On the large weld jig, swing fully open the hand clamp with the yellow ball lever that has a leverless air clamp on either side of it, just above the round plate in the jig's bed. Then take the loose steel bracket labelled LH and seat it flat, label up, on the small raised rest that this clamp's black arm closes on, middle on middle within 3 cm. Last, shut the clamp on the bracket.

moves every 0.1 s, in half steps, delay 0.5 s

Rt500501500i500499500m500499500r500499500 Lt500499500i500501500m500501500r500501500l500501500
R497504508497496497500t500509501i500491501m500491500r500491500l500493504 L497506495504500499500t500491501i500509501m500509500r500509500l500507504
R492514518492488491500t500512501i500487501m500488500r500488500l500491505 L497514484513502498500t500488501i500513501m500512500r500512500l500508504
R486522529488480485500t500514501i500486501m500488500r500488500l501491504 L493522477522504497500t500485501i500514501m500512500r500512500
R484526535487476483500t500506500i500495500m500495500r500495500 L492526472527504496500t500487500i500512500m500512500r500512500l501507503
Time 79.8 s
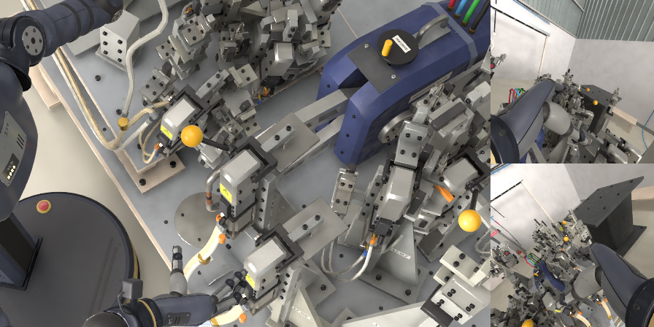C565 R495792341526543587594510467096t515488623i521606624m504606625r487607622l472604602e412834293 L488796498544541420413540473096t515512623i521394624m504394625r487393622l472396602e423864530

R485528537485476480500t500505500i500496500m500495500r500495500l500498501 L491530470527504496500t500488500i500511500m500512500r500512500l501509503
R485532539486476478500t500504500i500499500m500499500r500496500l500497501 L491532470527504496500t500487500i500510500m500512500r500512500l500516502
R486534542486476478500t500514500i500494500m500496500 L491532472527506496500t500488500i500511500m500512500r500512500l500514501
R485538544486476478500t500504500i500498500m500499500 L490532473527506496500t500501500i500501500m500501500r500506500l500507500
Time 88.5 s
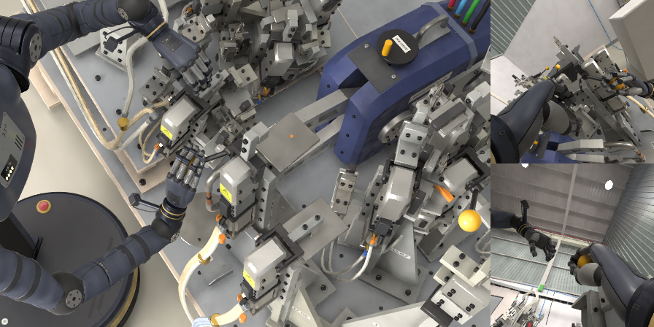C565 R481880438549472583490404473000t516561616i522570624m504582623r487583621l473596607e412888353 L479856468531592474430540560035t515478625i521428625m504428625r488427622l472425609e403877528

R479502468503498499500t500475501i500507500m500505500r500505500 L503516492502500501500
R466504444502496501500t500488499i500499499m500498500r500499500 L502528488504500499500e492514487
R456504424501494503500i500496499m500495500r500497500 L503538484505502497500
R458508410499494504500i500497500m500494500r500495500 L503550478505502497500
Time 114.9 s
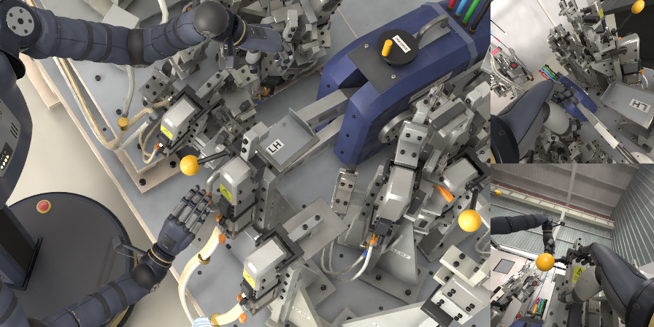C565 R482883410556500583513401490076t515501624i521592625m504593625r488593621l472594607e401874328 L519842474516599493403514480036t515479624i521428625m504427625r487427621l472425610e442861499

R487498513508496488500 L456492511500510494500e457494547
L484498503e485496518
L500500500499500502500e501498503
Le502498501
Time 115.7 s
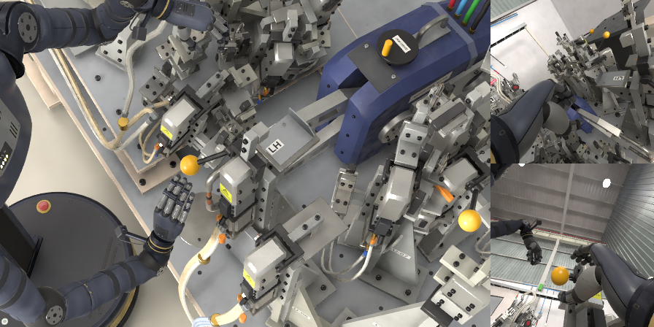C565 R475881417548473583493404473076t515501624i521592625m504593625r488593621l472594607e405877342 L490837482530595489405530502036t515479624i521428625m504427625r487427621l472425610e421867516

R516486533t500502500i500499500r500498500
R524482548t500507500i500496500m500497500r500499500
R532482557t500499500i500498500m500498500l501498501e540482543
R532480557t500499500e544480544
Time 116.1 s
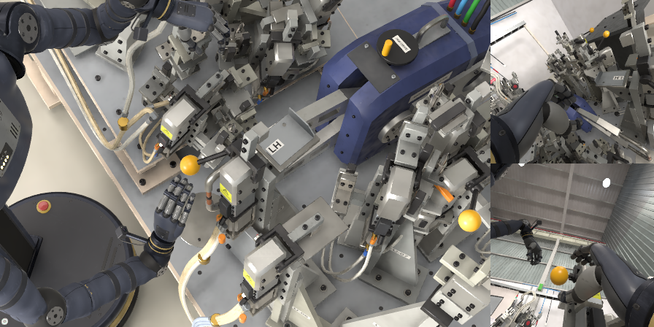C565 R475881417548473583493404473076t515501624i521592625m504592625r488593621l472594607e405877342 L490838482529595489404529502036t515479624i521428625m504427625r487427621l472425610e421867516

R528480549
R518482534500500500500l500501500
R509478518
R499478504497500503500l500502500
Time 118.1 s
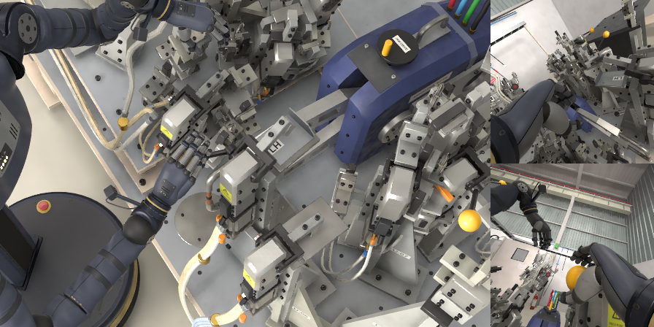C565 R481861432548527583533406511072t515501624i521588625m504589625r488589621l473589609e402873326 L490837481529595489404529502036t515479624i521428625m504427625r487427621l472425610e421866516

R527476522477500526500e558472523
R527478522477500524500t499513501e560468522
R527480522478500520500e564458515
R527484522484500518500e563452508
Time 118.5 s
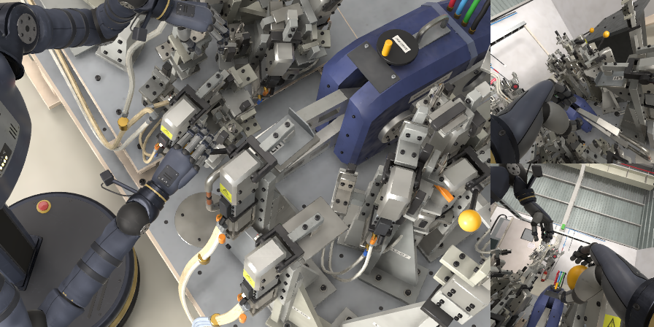C565 R482855433540550577550418528070t515503624i521588625m504589625r488589621l473589609e405874331 L490837481529595490404530502036t515479624i521428625m504427625r487427621l472425610e421866516

R527488520487500513500e553454505
R525486519491500508500e542460506
R523486518e533466503
R520494515e523474499
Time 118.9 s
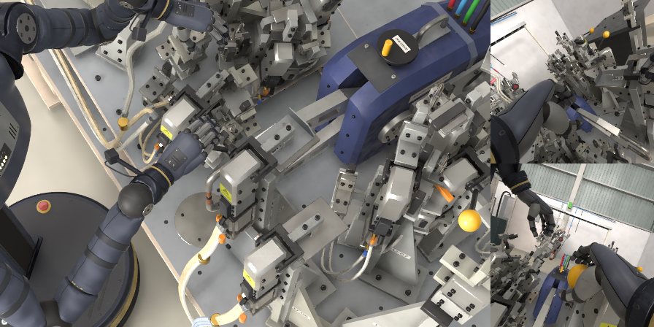C565 R484851435530568567563433539067t516506624i521588625m504589625r488589621l473589609e416868335 L489837481529595490405530502036t515479624i521428625m504427625r487427621l472425610e421867516

R517496512t499516501
hold
hold
R508504503t499517501
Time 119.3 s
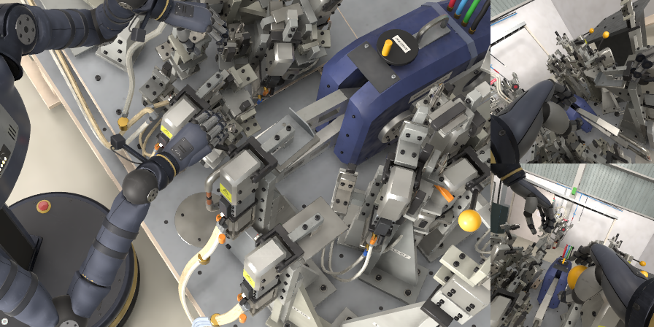C565 R486849437526575561568441543070t515504624i521588625m504589625r488589621l473589609e422862334 L489837481529595490405530502036t515479624i521428625m504427625r487427621l472425610e422866516

R500512494
R494516487497498503500
R490514480t499509501
R483494463t500502500 L501500498
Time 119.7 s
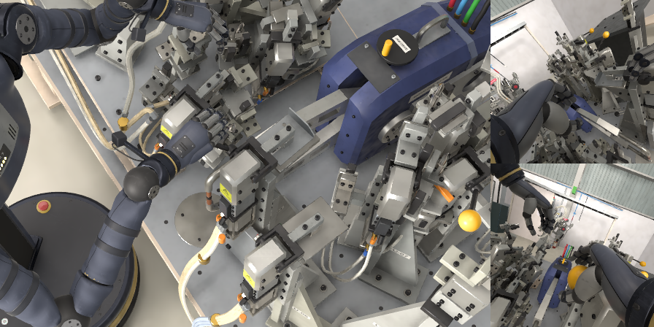C565 R486849437526575561568441543070t515503624i521588625m504589625r488589621l473589609e422861334 L489837481529595490405530502036t515479624i521428625m504427625r487427621l472425610e421866516

R477470444t501491500
R474446432499502502500t501487499
R472434432
R479426438499502502500t500494499
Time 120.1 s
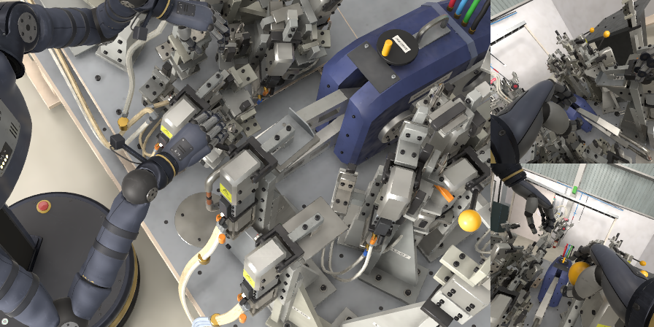C565 R485851435525575561568442544056t514518625i521588625m504589625r488589621l473589609e420862330 L490838482529595489404529501036t515479624i521428625m504427625r487427621l472425610e421866516

R484424446499504502500e503460461
R486434460
R491452472500502500500
R494474485
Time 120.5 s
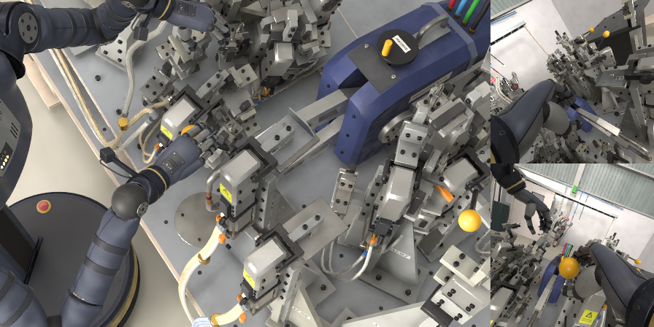C565 R480843423525576561569442543064t515509625i521588625m504589625r488589621l473589609e417856318 L490838481529595489404529502036t515479624i521428625m504427625r487427621l472425610e421867516

hold
hold
R502500501
hold
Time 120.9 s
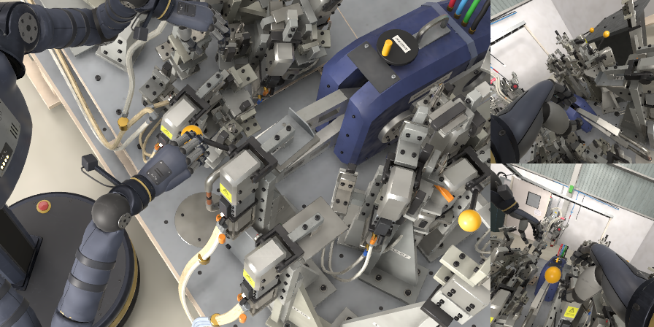C565 R476828412526576560570443542068t515506624i521588625m504589625r488589621l473589609e418848311 L490838482529595489404529502036t515479624i521428625m504427625r487427621l472425610e421867516

hold
hold
hold
hold
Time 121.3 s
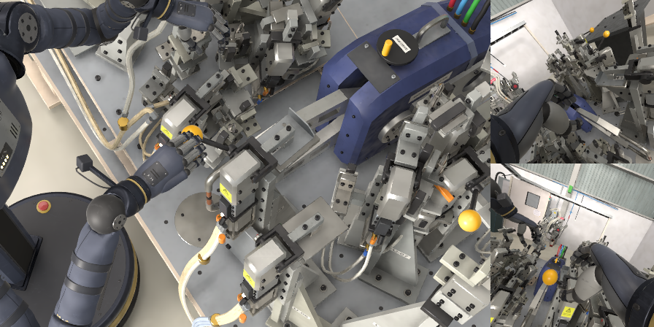C565 R476826411526576560571443542068t515506624i521588625m504589625r488589621l473589609e418847310 L490838482529595489404529502036t515479624i521428625m504427625r487427621l472425610e421867516

hold
hold
hold
hold
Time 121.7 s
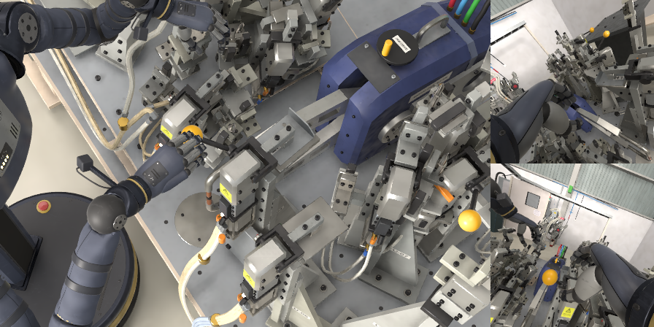C565 R476826411526576560571443542068t515506624i521588625m504589625r488589621l473589609e418847310 L490838482529595489404529502036t515479624i521428625m504427625r487427621l472425610e421867516

hold
hold
hold
hold
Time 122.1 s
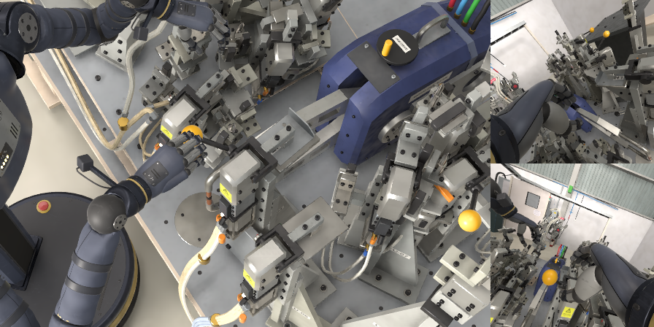C565 R476826411526576560571443542068t515506624i521588625m504589625r488589621l473589609e418847310 L490838482529595489404529502036t515479624i521428625m504427625r487427621l472425610e421867516

done
